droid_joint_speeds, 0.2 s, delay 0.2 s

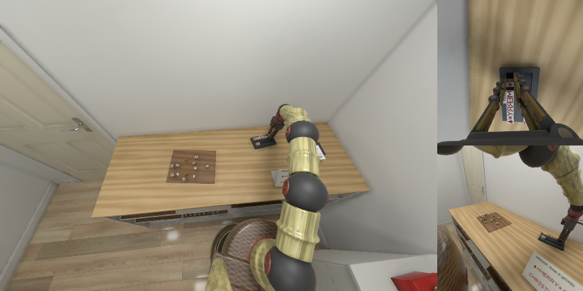R joints 1 62 19 44 4 50 -124, 843 5 898, 7 5 -100, -85 -52 -9, 19. Torso joints 355. Base. Camera 49 210 1834, 53 14 -84, 26 -96 0

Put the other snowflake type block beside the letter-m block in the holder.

[-0.02, -0.04, 0.03, 0.04, 0.00, -0.03, 0.02, 0.90, 0.000, 0.000, 0.000, 0.00]
